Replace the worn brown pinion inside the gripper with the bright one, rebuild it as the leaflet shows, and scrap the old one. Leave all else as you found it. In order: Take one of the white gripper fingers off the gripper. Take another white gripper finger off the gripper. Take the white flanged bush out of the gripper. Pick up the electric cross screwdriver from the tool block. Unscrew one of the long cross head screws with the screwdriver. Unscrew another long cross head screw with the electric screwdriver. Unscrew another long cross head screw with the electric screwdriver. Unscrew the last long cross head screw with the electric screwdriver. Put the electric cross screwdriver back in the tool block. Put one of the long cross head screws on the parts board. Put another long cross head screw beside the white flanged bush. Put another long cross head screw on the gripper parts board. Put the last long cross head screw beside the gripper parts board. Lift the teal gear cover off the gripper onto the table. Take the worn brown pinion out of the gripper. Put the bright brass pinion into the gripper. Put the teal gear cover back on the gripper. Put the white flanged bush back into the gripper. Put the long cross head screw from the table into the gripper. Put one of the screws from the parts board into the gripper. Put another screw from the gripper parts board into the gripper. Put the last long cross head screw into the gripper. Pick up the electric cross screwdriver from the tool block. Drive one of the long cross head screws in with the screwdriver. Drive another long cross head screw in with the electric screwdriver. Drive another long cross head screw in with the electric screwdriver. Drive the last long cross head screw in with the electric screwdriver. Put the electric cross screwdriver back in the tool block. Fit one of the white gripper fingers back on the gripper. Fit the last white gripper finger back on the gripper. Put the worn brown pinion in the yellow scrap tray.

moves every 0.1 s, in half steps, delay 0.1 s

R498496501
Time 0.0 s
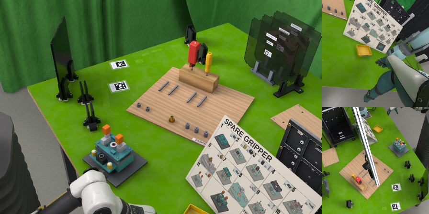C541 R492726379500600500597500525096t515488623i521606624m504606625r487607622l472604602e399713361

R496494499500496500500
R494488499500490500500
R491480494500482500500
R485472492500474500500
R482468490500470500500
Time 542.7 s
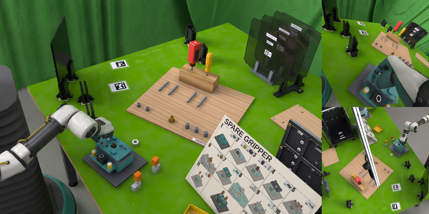C541 R447741482488598513551495586000t515540624i517552624m506544568r490541561l479540555e378701407

hold
Rt500504500i500498500m500500505
Rt500505499i500496499m500500501r500501500l501500500
Rt500506498i500495498m500500497r500501498l501500498
Rt501504498i501496499r500500498
Rt500496501i499507502
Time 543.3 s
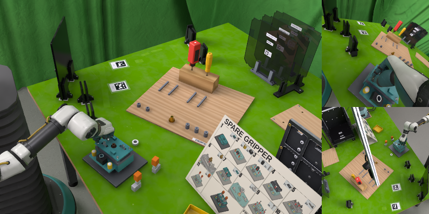C541 R447742482488598513551495586000t515541625i516552626m506544573r490541565l479539559e378702407

Rt500480503i498526503m500500501
Rt498458501i497540501m500500502r500500501
Rt501462500i500540497m500500503r500500502l500500501
Rt501469496l500500502
Rt501482496i501514497
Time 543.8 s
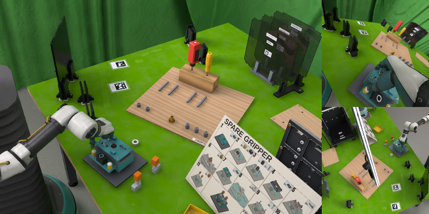C541 R447742482488598513551495586045t514506627i514589628m506544573r490540565l479539558e378702407

Rt500489497i500510497
hold
hold
hold
Rt500502501i500499501
R500496502499498498500t500516501i500488501
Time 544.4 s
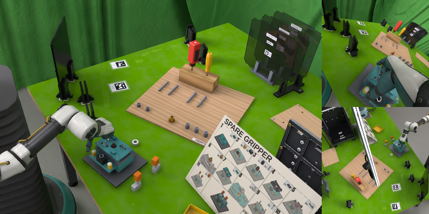C541 R447742482488598513551495586071t515488623i515604624m506544574r490540566l479539560e378702407

R499498504496496493500
R497498503493494488500i500487495
R495498503491492486500t500505500i500489487
R495498503491492486500i501488483
R497500503491492486500t500499497i501490487
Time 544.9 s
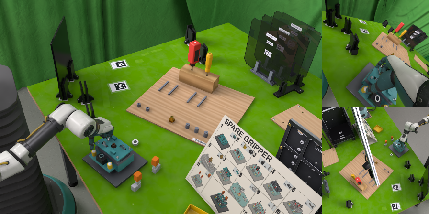C541 R447742482494599509547495588044t515505626i515585620m506544574r490540566l479539560e377703408

R497500503491492486500t500505493i501490494
R497500503491492486500t501511485i501490499
R499502504493494488500t501511484i502489500
R499508504494496492500t501509488i501495500
R501512504t501509495i501495500
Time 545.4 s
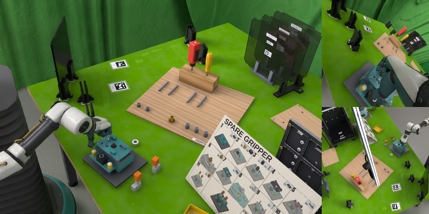C541 R447742482506600502541496591026t516515611i517568608m506544574r490540566l479539560e374708411

R499516504t501512498i500498500
R500514502t501510500i500498500
R500510500t500505500
Rt500498499i500497499m500500499r500500499l500500499
Rt500499500i500499500m500499500r500500501l501500500
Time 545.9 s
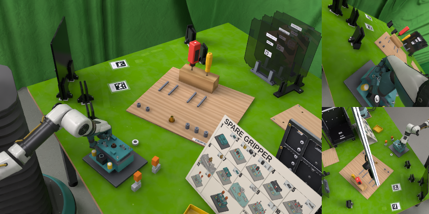C541 R447746482507600500540497592010t517529607i518564608m506544574r490540566l479539560e372712414

Rt500501500m500500501r500500501
Rt500502500i500498500m500500499r500500499l500500499
Rt501503500i500501500m500501500r500500499l499500500
Rt500502499i500499499l500500499
Rt500503500i500499500m500500501r500500501l500500501
R498500501t500501499i500497499m500499500r500501500l501500500
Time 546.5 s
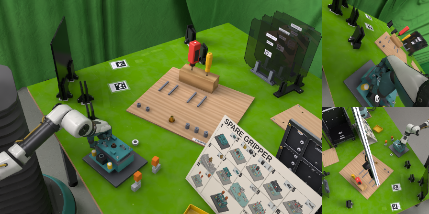C541 R447746482508600500540497592008t518530606i518562607m506544574r490540565l478539559e372712414

R498502501t500502501i500500501r500500501l500500501
R500502502t500501500i500499500r500500499l501500500
R501502502t500500501i500501501m500501501r500500501
R501502504t500501500
hold
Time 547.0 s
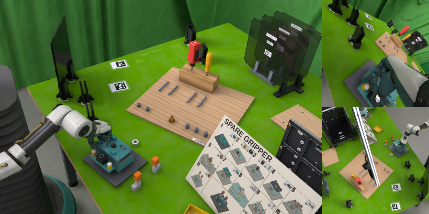C541 R447747482507600500540497592005t517532606i518561608m506543574r490540566l479539559e371712415

R499500504
R500500502
R500502502
R500504502
hold
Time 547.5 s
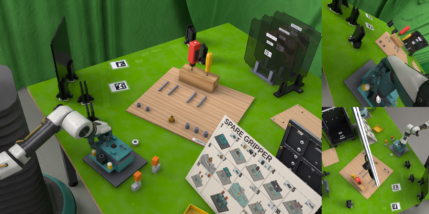C541 R447748482507600500540497592005t517533606i518562608m506544575r490540567l479539559e371713416

R500500502
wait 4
R501500502
hold
Ri499500500
R500498502
Rt500499500
hold
hold
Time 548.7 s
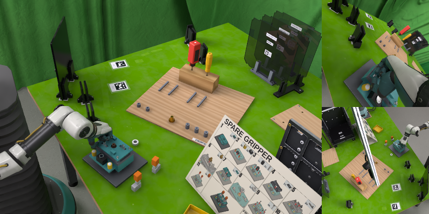C541 R448749482508600500540497592006t517532606i518561608m506544575r490540567l479539559e371714417

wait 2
Rt500505500i500495500
R498498501
R498498500
Rt500498500i500495500
Ri500499500r500500499
Rt501500499i501498499m500500498r500500498l500500499
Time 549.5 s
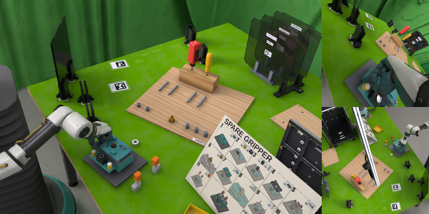C541 R447749482508600500540497592000t517535607i518557608m506544575r490540567l479539559e371713416

R500500502t501503498i501497498m500500497r500500497l500500497
Rt501504498m500500497r500500497
Ri500496499m500500497r500500497l500500497
Rt500503499m500500497r500500497
Rm500500497r500500497l501501498
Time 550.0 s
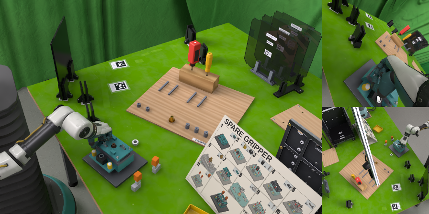C541 R448749482507600500540497592000t518535605i519555607m506544571r490540562l479539556e371714416

Rm500500497r500500497l501501498
Rm500500497l500501498
Rm500500497r500501498
hold
hold
Rm500501499r499501499l500501499
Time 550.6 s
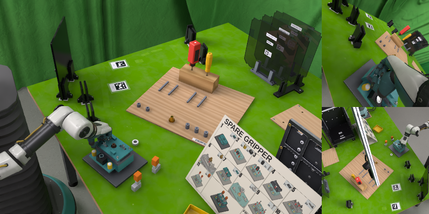C541 R448749482507600500540497592000t517535606i519555607m507544565r490541558l479541553e371714416

R498496501
R498494501
R500490502
R500486502
R500486502t500503499i501495497r500501499
R500488502
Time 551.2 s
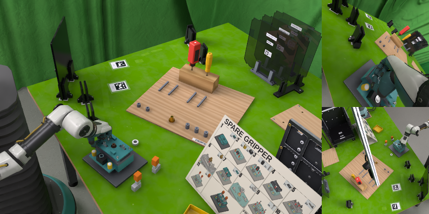C541 R448747482507600500540497592000t518536605i519555608m507545565r490542558l478542552e371713416

R500488502t501503499i501496498
R498486500
R500498502t500502500i500499500
Ri500498500
hold
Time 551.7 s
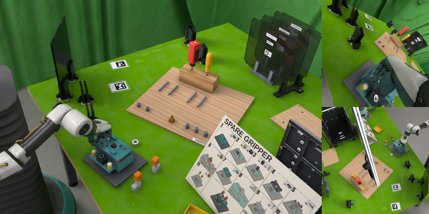C541 R448746482507600500540497592000t518539605i519552606m507545565r490542557l478542552e372711414

Rt500502499
Rt500503499i500497499
hold
Rt500501499i500499499m500499501r500500501l501499501
R497500503t500497501i499505500m500498504r500500502l501498503
R495502503500500498500t500493502i498511500m500497506r500498506l501497504
R495504503t500492503i498511501m500500507r500499504l500499505
R498504501t500494501i499507501
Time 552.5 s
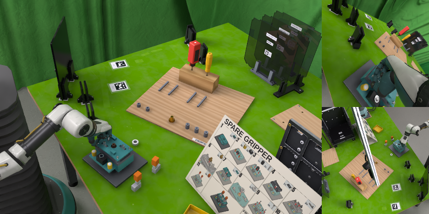C541 R447747482508600500540497592000t517537606i519556607m507543568r490542560l479540555e371712415

R500504500t500497499m499501504r500500502l500500503
R500504500i500501500r500500502
R500504502m500500501r500500502
R499504504r500500502
hold
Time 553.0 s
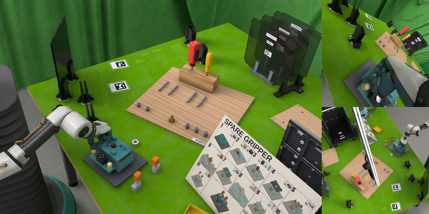C541 R447748482508600500540496592008t517531606i518563608m506543574r490541564l479539559e370713415

R500500502
Rr500499501
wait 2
Rt500505500i500495500
R500498502
Ri500495500
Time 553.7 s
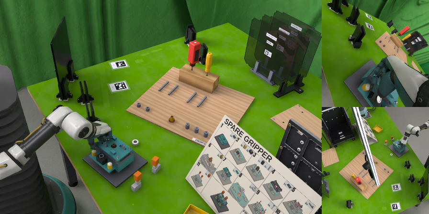C541 R447749482508600500540496592005t517533606i518561608m506543574r490540566l479539559e370713416

Ri500495500
Rt500496500i500495500
Ri500495500
Rt500500499i500499499
Rt501504499i501498498m500500498r500500497l500501498
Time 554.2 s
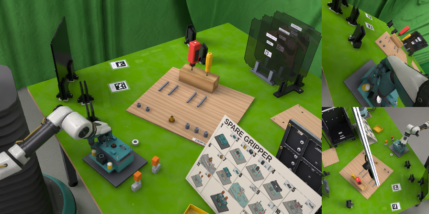C541 R448749482508600500540496592003t517532606i519555608m507543574r490540566l479539559e370713416

Rt501505498i501497497m500500497l501500497
Rt501504498i501496498m500500497r500500497l501501497
Rt500504499m500500497r500500497l501501498
Rm500500497r500500497l500500498
Rm500500497r500500497l500500498
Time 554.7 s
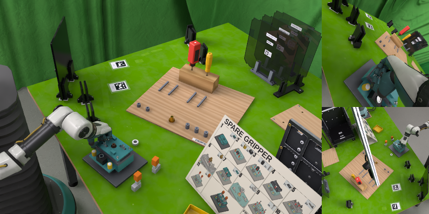C541 R448749482508600500540496592000t518536605i519555607m507544570r490540562l479540556e370713416

Rm500500497r500500497l500500498
R500498502m500500497r500501497l500501498
Rm500500497l500501498
hold
Rm500501498r500501498l500501498
hold
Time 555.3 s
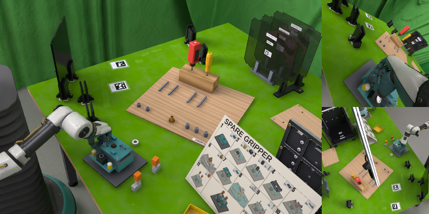C541 R448749482508600500540496592000t517536606i519555607m507544565r490541558l478541552e370713416

hold
Rm500501499r500502499
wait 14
R500498502500496500500
R500498502498484500500
R500498502498474500500
R500498502498470500500
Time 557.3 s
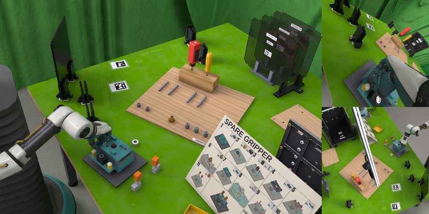C541 R448749482508600500536497593000t517536606i519555607m507545563r490543556l478542551e371713416

R500498502496468501500
R500498502496468501500
R500498502498466500500
R500498502498466500500
R500498502498468500500
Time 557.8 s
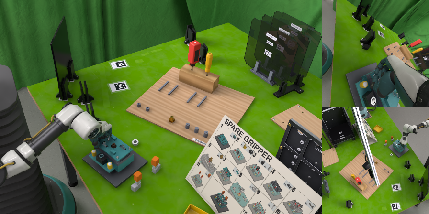C541 R448749482508600500508499600000t518536606i519554607m507545563r490543556l478542551e377712417

R500498502498468501500
R500498502498468501500
R500498500496468499500m500499501r500500501l500500501
R498498500498470500500
R498498500498482500500m500499502r500499502
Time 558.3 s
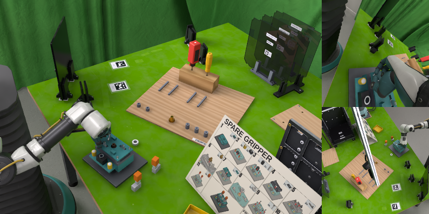C541 R448749482508600500479501598000t518537605i519554607m507545563r490543556l478542551e383714423

Rl501499501
Ri500496499
R498498500500500500500
hold
R500498502t500501499i500498499
Rt500499500i500500499
Rt500497500i500503500
Rt500496501i500504500
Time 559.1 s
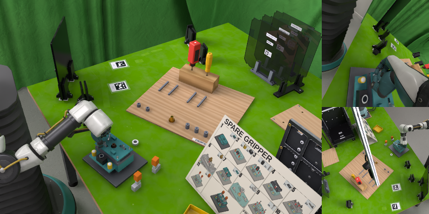C541 R448749482508600500471502596000t518537605i519555607m507544565r490542558l479541552e384714425

Rt500498500
R498496501i500503500m500500502r500499502l500500501
Rt500500501i499502500m500499505r500500503l500499504
Rm500500506r500500504
Ri499501501m500500506r499500504l500500502
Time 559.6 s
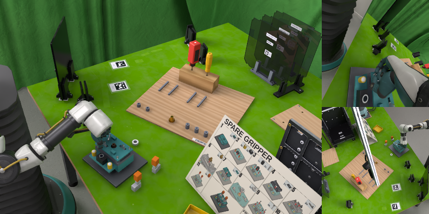C541 R448749482508600500471502596003t518534606i519560607m507544567r490541560l479540554e384714425

Rm500499503r500500502l500500502
Rm500500502r500500502
Rm500500502r500500502l500500502
hold
Rr500499501l500500501
Rr500499501
hold
Rl501499501
R500498502500504500500
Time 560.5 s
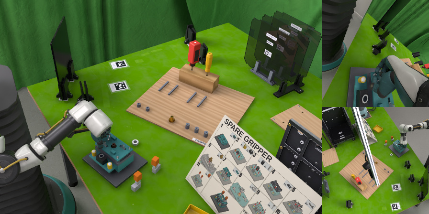C541 R448749482508600500471502596004t518534607i518561608m507543574r490541565l478540559e384714425

R500498502502522500500
R498498501502540500500
R496498501502548499500
R496498501504550499500
R498498501504552499500
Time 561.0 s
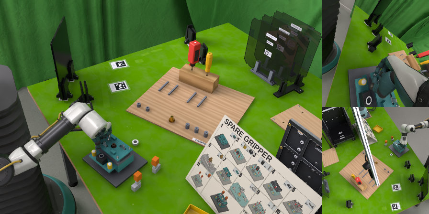C541 R448749482508600500494501600004t518534607i518560608m507543574r490540566l479539559e380713420

R500498502504552499500
R500498502504552499500
R497498503504550499500
R497498503504546499500
R500498502502542499500
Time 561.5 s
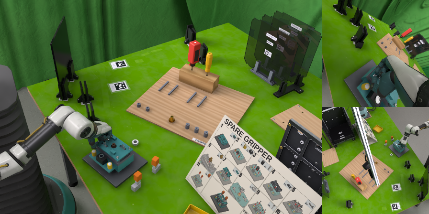C541 R447749482508600500539497592004t518534607i518561608m507543574r490540566l479539559e371713416

R500498502502540500500
R499498504502540500500
R499498504502530500500
hold
hold
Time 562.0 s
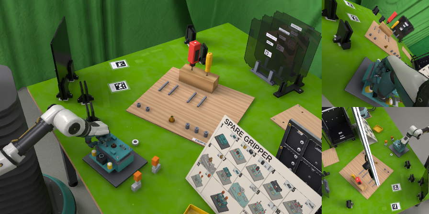C541 R447749482508600500568494574004t518533607i518561608m507543574r490540566l479539559e362720424

hold
R500498502
hold
Rt500500499
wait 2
Rt500504500i501495500
hold
Rt500499501i501495500
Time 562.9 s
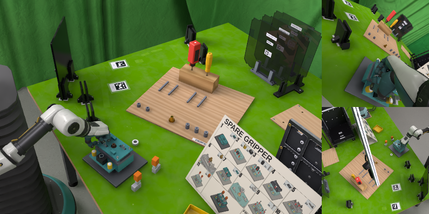C541 R447749482508600500568495573002t517534606i518558608m507543574r490540566l479539559e362721424

Rt500498500i500495500
R500498502t500499499i500499499
Rt500503498i500498498m500500499r500500499l500500499
Rm500500497r500500497l500500498
Rl500500497
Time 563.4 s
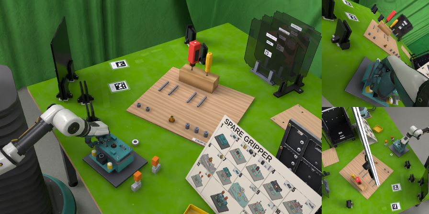C541 R447749482508600500568495573000t517534606i519555608m507543574r490540565l479539559e362721424

Ri500498499m500500497r500500497
Rm500500497r500501498l500501498
Rr500501498
Rm500500498l500501499
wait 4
Ri500497499m500501499r500500499l500500499
Rt500503500
Rm500500498r500501498
Ri501496498
Rt501503498l500501499
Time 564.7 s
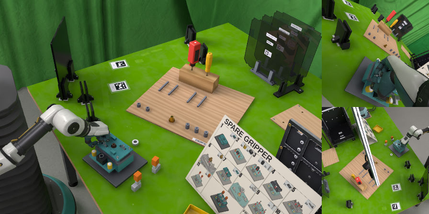C541 R447749482508600500568495573000t517535606i519555608m507544567r490542559l478540554e362721424

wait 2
R500498502500498500500t500503499
R500498502498484500500i500497499
R500498502496468499500t500502500i500498499l501499500
R500498500496460499500m500500501r500499501l501499501
R500498500498460501500t500502499i501497499
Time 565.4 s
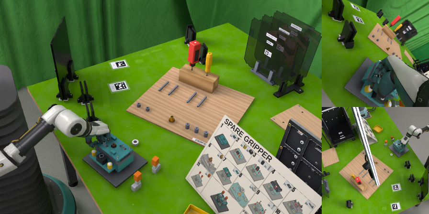C541 R447749482509600499557496582000t518535606i519554608m507544566r490542559l479541553e364718421

R500498502498458501500t500503498i501496498
R500498502496454499500t500503498m500501499r500501499l500501499
R500496502496448499500
R501496502496446501500t500503499i501496498m500500498r499501498
R501496502496446501500m500500498l500500499
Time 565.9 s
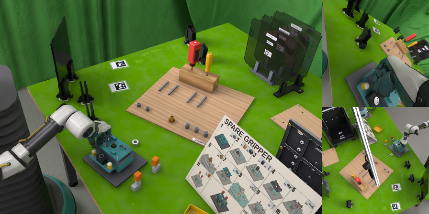C541 R447748482509600499520499598000t518536605i519554608m507545566r490542559l479541553e373712416

R501496502496448501500i500495498r500500498l500500498
R500496502498448500500t500503499m500501498r500501498
R500498502498448500500t499503499l500501499
R500498500498462501500
R502498500498482501500
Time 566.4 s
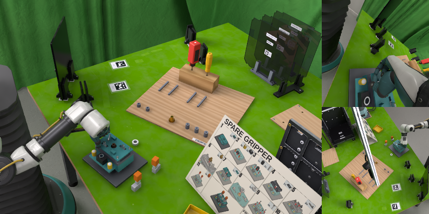C541 R447748482509600501476502597000t519537606i519554608m507545563r490543556l478542551e382713422

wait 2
R500498502t499502499i500497498
Rt500501500i500499500
Rt500498500i500502500
Rt500496500i499504500
Rt500495501i499504499
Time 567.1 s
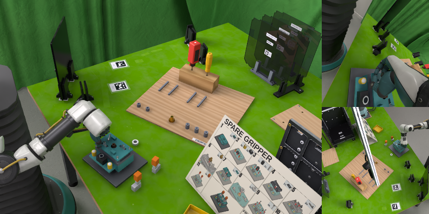C541 R447748482508600500472502596000t519536606i519555608m507545563r490543556l478542551e384714424

Rt500497500i500503500
Rt500501500i500503500m500499502r500499501l500499501
Rt500501500m500499505r500500503
Rt499501500m500498507r500498506l500499503
Rm499499507r500499503l501498506
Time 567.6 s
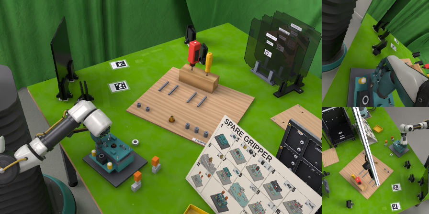C541 R447748482508600500472502596004t518534606i518560608m507544567r490543558l478541552e384714425

Rm499500506r500497504
Rr500498504l500500503
Rl500500502
Rr500500502
Rr500501501
Rr500501501l501500501
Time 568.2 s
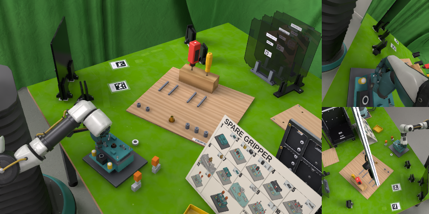C541 R447748482508600500472502596004t518534606i518561608m506544574r490540565l478539559e384714425

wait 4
R498496501
hold
hold
hold
R498496500502514500500
R498496500502532500500
R498498500502544499500
R498498501504548499500
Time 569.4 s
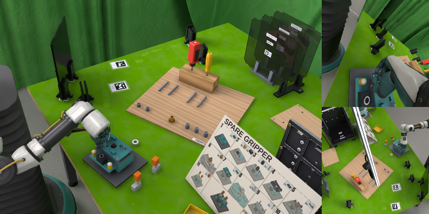C541 R447748482508600500482501598004t518534606i518561608m506544574r490540566l479539560e382713421

R498498501504550499500
R498498501504552499500
R498496501504550499500
R500496502504550499500
R500498502504548499500
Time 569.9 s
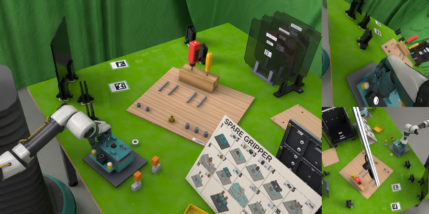C541 R447748482508600500526498597004t518534606i518561608m506544574r490540566l479539560e373711414

R500498502504544501500
R500498502502540500500
R500498502502540499500
R500498502502538499500
R500498502502524500500
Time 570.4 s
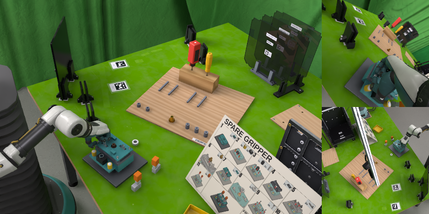C541 R447748482508600500560495580004t518534606i518561608m506544574r490540566l479539560e364717419

R499498504
hold
R500498502498500500500
hold
hold
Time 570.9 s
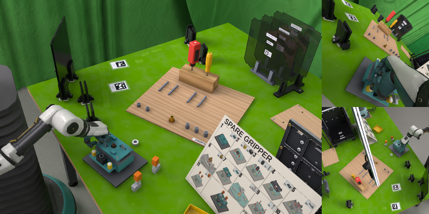C541 R447748482508600500569494573004t518534606i518561608m506544574r490540566l479539560e362720422

hold
Rt500504500i500495500
hold
Ri500495500
Ri500500499
Rt500498500i500498499
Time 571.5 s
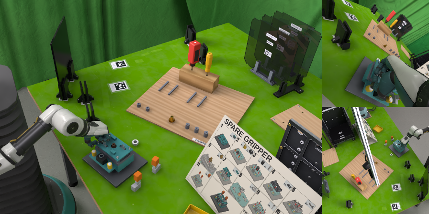C541 R447748482508600500568494573000t518537606i518557608m506544574r490540566l479539560e362720423

Rt500500499i501496498m500500498r500500498l500500498
Rt500501498i501495498m500500497r500500497
R500498502m500500497r500500497l501500497
Rt501502499m500500497r500500497
Rt501503499i501495498m500500497r500500497l501500498
Rt500503499m500500497r500500497l500500498
Rm500500497r500500497l500500498
